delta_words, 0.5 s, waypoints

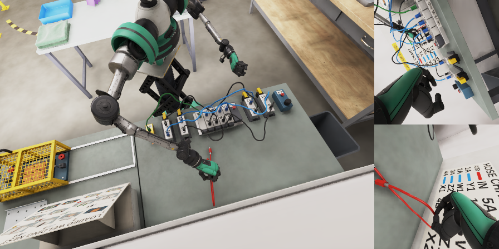R 31 857 144, 5 82 -57, 100 -1 8, 0, tips 17 38 108, 19 53 109, 7 46 62, -10 43 56, -22 42 51. L 289 862 789, 89 24 -37, 39 0 92, 10, tips 18 -29 107, 17 -65 108, 6 -44 74, -10 -40 66, -21 -39 59. Base. Camera 992, -8 89 45, 100 9 0

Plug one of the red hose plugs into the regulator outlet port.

R right 5 up 83 away 1 ccw 1t501509495i502491495m500500500r500500500l500500500 L right 0 close 1t500500500i500500500m500500499r500500500l500500500 B500500500
